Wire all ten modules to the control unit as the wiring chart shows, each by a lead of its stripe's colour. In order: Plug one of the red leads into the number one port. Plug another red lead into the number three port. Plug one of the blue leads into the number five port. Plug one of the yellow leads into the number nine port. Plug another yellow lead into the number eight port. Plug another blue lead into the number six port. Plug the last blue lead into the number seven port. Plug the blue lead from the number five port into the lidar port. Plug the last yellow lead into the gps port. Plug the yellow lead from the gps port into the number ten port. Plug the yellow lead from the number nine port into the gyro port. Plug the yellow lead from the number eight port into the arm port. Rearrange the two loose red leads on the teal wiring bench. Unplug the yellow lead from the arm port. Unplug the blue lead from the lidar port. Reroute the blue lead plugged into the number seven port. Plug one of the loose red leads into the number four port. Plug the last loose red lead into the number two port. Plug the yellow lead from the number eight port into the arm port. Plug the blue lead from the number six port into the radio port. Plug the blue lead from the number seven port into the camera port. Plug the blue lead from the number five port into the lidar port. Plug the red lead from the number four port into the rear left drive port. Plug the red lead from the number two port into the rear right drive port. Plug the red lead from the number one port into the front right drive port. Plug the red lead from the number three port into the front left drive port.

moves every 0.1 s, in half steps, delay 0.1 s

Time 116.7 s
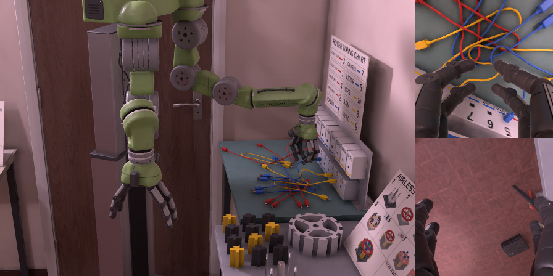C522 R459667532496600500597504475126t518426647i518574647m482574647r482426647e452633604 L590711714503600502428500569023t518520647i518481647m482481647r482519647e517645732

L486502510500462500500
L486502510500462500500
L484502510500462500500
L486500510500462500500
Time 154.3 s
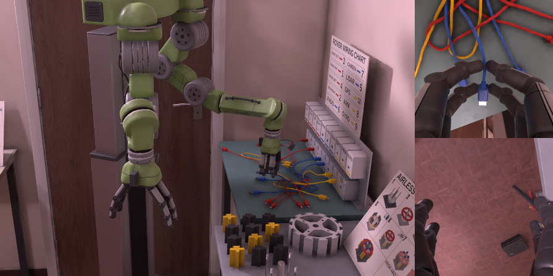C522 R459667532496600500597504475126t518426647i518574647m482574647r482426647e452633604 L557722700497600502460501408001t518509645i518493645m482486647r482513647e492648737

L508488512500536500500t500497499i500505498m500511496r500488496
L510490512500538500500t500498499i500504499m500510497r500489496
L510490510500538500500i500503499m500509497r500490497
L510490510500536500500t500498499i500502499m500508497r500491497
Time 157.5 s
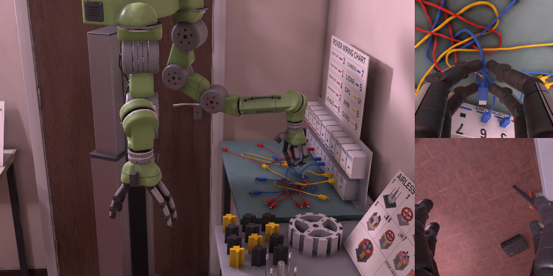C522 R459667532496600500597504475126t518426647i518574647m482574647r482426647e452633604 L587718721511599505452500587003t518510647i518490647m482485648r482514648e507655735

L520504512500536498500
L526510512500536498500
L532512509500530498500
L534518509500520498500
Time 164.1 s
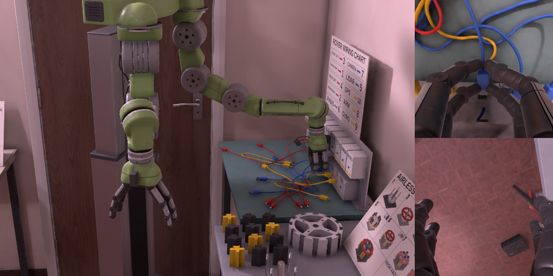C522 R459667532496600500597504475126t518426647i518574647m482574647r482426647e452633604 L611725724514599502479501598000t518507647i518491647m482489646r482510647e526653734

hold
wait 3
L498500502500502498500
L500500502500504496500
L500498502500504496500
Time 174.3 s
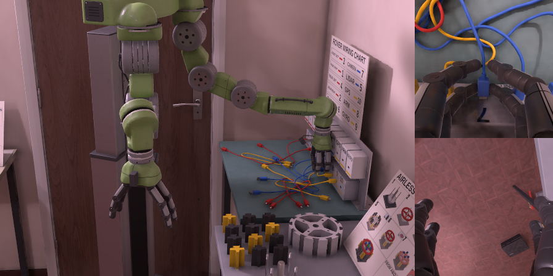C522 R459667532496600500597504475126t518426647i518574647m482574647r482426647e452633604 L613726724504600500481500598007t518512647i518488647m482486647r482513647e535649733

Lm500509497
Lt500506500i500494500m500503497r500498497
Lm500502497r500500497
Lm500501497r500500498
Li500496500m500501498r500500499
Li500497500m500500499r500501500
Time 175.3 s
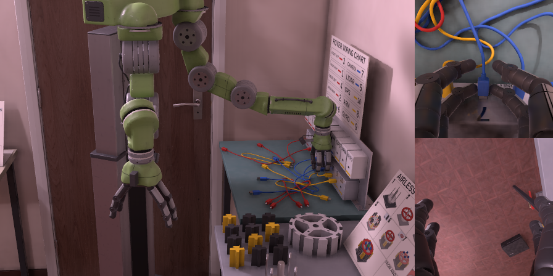C522 R459667532496600500597504475126t518426647i518574647m482574647r482426647e452633604 L613726724505600500481501598020t518518647i518482646m482484645r482516645e534650733

L484500500i500500501
L484500500i500501500m500499501r500501501
L486500502i500501500m500499501
L490498502
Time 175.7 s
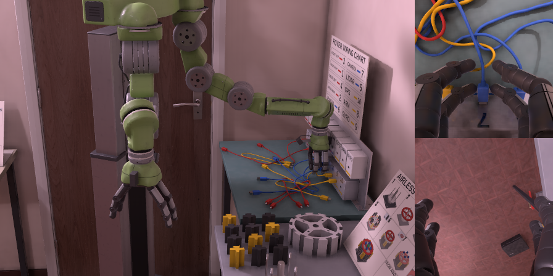C522 R459667532496600500597504475126t518426647i518574647m482574647r482426647e452633604 L610726724505600500481501598020t518518647i518482647m482483646r482518647e531651733

L494498502
L496500502
hold
hold
Lt500497500i500503500m500503500r500497500
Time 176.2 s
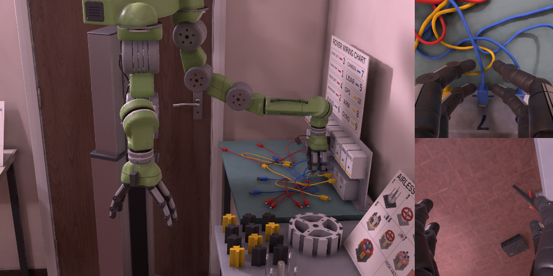C522 R459667532496600500597504475126t518426647i518574647m482574647r482426647e452633604 L609726724505600500481501598020t518518647i518482647m482482647r482518647e530651733

Lt500495500i500505500m500505500r500495500
Lt500495500i500505500m500505500r500495500
Lt500495500i500505500m500505500r500494500
Lt500495500i500505500m500500499r500499500
Lt500495500i500505500m500500499
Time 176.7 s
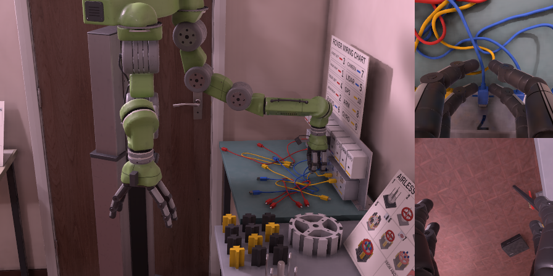C522 R459667532496600500597504475126t518426647i518574647m482574647r482426647e452633604 L609726724505600500481501598008t518512647i518487647m482485647r482514648e530651733

Lt500495500i500505500
Lt500495500i500506500
Lt500495500i500506500
Lt500494499i500507499
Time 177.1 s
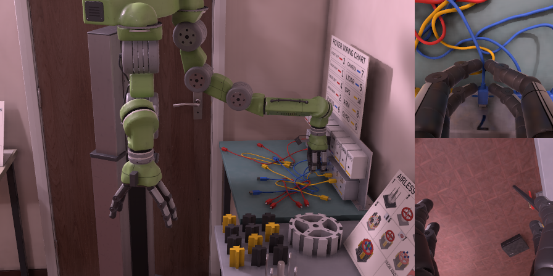C522 R459667532496600500597504475126t518426647i518574647m482574647r482426647e452633604 L609726724505600500481501598000t518507648i518491648m482484647r482515647e530651733

Lt500493499i500509499
Lt500491496i500513494m500509497r500490496
Lt500479488i500529483m500526488r500473486
Lt500469479i500543468m500539476r500459474
Lt500466476i500546464m500542472r500457470
Lt500467477i500544465r500458471
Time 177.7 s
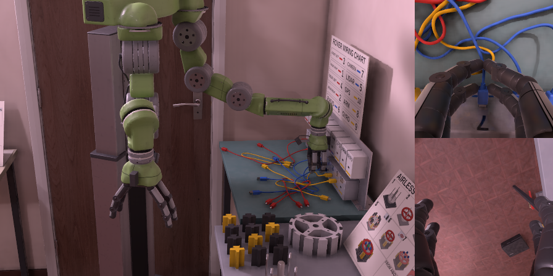C522 R459667532496600500597504475126t518426647i518574647m482574647r482426647e452633604 L609726724505600500481501598000t518503647i518496647m482486646r482512646e530651733

Lt500470479i500541467
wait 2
L500498502
L504498502
L506500502
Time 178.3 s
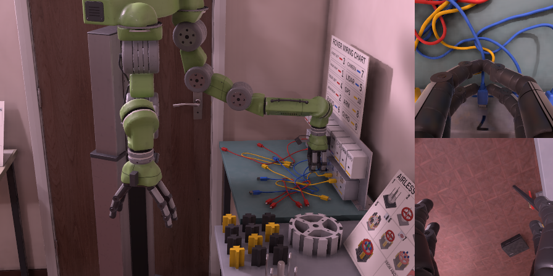C522 R459666532496600500597504475126t518426647i518574647m482574647r482426647e452633604 L609726724504600500481500598000t518503646i518495647m482486646r482511646e531651733

L508498502
L510498502m500541473
L512498502
L514496504
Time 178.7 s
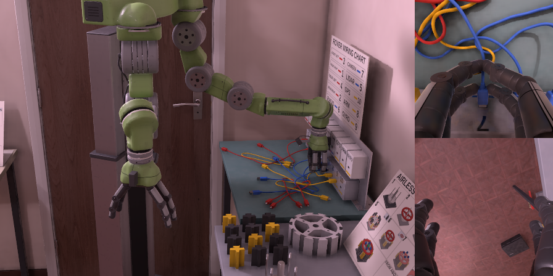C522 R459667532496600500597504475126t518426647i518574647m482574647r482426647e452633604 L609726724504600501481500598000t518503646i518495647m482486646r482512646e532651733

L516496504
L518496502
L516498502
hold
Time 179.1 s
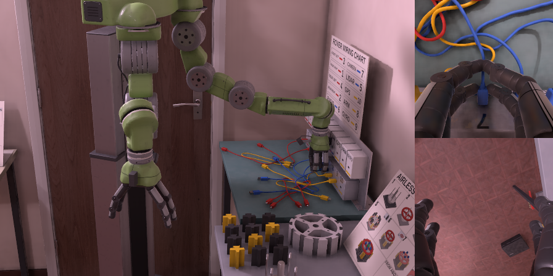C522 R459667532496600500597504475126t518426647i518574647m482574647r482426647e452633604 L611726724504600501481500598000t518502646i518495647m482487646r482512646e533650733

L512496502
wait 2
L514496502
hold
L516494502
hold
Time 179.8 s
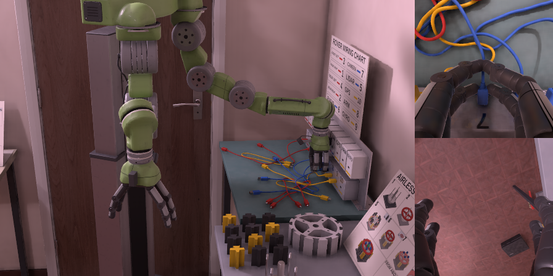C522 R459667532496600500597503475126t518426647i518574647m482574647r482426647e452633604 L611726724504600501481500598000t518502646i518495647m482486646r482512646e534650733

hold
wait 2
L514494502
L510494500
L508494500
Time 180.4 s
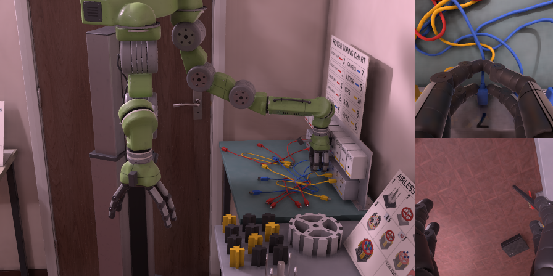C522 R459667532496600500597504475126t518426647i518574647m482574647r482426647e452633604 L611726724504600501481500598000t518502646i518495647m482486646r482512646e534650733

L504496500
L502496500
L498496500
hold
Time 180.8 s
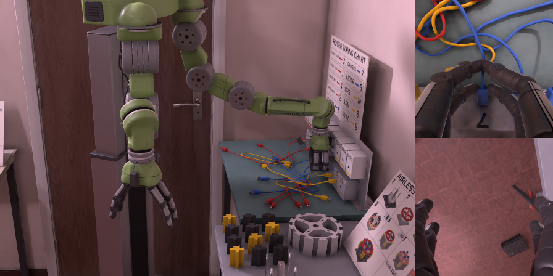C522 R460666532496600500597504475126t518426647i518574647m482574647r482426647e452633604 L611726724504600501481500598000t518502646i518495647m482487646r482512646e532650733

L496496500
hold
L496498500
hold
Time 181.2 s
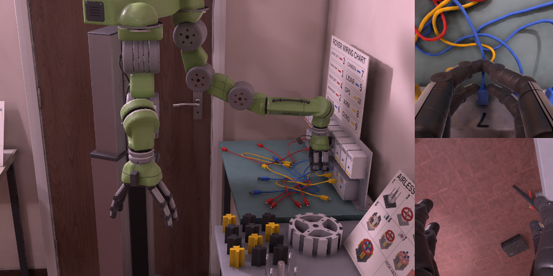C522 R460666532496600500597504475126t518426647i518574647m482574647r482426647e452633604 L610726724505600500481501598000t518502646i518495647m482487646r482512646e532651733

hold
Lt500474482i500538471m500538476r500462475
Lt500489492i500520487m500523489r500477488
Lt500508499i500496498m500503499r500498499
Lt500515501i500486500m500495501r500506501
Lt500516501i500484501r500506500
L496498502t500510501i500486502m500495500r500506500
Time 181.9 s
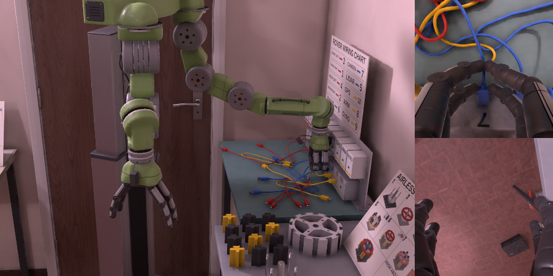C522 R459666532496600500597504475126t518426647i518574647m482574647r482426647e452633604 L610726724505600500481501598001t518509645i518493645m482485646r482515647e532651733

Lt500503500i500495501m500498500r500503500
Lr500501500
Lt500499500i500501500r500499500
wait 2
L498496502
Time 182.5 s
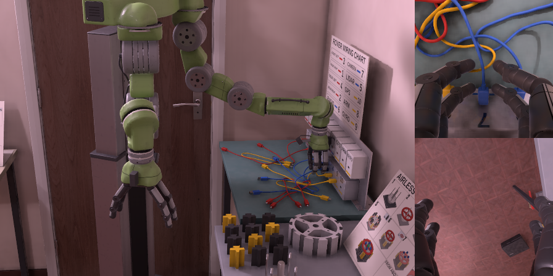C522 R459667532496600500597504475126t518426647i518574647m482574647r482426647e452633604 L610725724505600500481501598021t518518646i518481647m482481647r482519647e531651733

L496494502
L494492502
L492488502i500501500
L488482502
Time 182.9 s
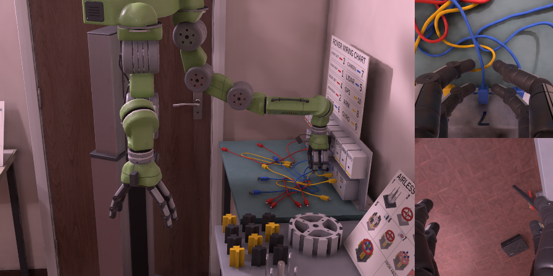C522 R459667532496600500597504475126t518426647i518574647m482574647r482426647e452633604 L609724724505600500481501598021t518518646i518481647m482481647r482518647e530651733

L478468500e482504500
L462454499e468506503
L450444505500494502500e460502505
L444446513500482502500
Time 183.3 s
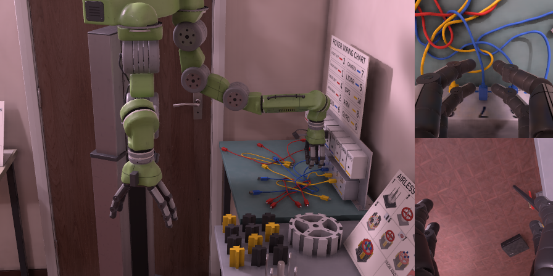C522 R460666532496600500597504475126t518426647i518574647m482574647r482426647e452632604 L604716723505600500481501598020t518518646i518482647m482481647r482518647e523652734

L450462523500472502500
L465482529500466502500
L479496532500462502500
L483504532500460502500
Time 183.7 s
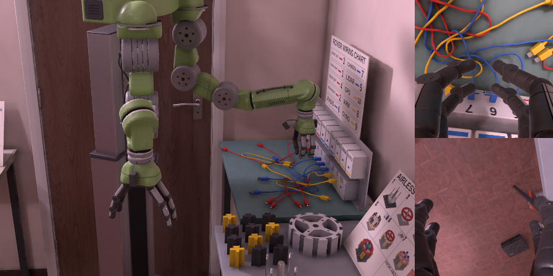C522 R459667532496600500597504475126t518426647i518574647m482574647r482426647e452632604 L594710728505600501461501592020t518518646i518482647m482481647r482518647e516652737

L483506532500462502500
L483504532500462502500
L483502532500462500500
L483502532500462500500
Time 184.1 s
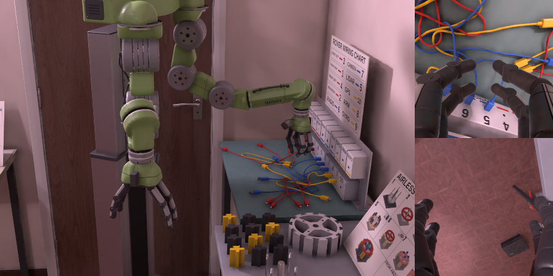C522 R460667532496600500597504475126t518426647i518574647m482574647r482426647e452632604 L589711734503600502436500577020t518518646i518482647m482481647r482518647e512652739

L483502534500462500500
L485504534500462500500
L485504534500462500500
L485504532500462500500
